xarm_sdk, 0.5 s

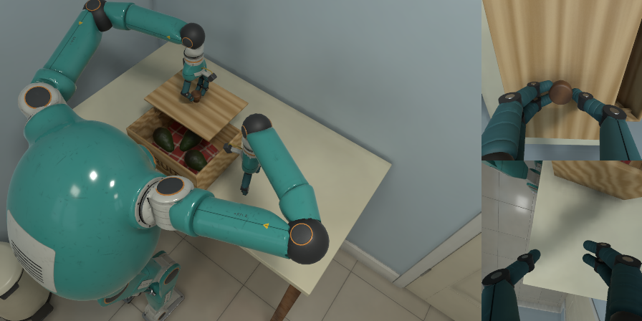R 312 -295 192, 0 0 -100, 94 33 0, 65, tips 0 -42 145, 12 41 146, -12 41 146. L 469 45 197, 0 0 -100, -100 2 0, 25, tips 0 22 145, 12 -21 147, -12 -20 147. Base. Camera -207 -582 1135, 48 30 -82, 60 -80 6
right.set_servo_cartesian([312.4, -295.4, 191.7, 179.7, 0.1, 109.1])
right.set_gripper_position(441)
right.move_thumb(0.0, -41.9, 145.4)
right.move_index(11.5, 40.7, 146.4)
right.move_middle(-11.5, 40.6, 146.4)
left.set_servo_cartesian([469.0, 44.6, 196.6, 179.9, 0.1, -91.1])
left.set_gripper_position(171)
left.move_thumb(0.0, 21.6, 145.1)
left.move_index(11.5, -21.3, 146.6)
left.move_middle(-11.5, -20.4, 146.6)
base.move(0.0, 0.0, 0.0)

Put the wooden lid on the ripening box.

right.set_servo_cartesian([312.5, -295.3, 192.3, 179.7, 0.1, 109.1])
right.set_gripper_position(443)
right.move_thumb(0.0, -42.1, 145.4)
right.move_index(11.5, 41.1, 146.4)
right.move_middle(-11.5, 40.9, 146.4)
left.set_servo_cartesian([409.1, 23.3, 194.8, 179.9, 0.1, -90.7])
left.set_gripper_position(73)
left.move_thumb(0.0, -2.9, 134.2)
left.move_index(11.5, -1.4, 138.6)
left.move_middle(-11.5, -1.4, 138.5)
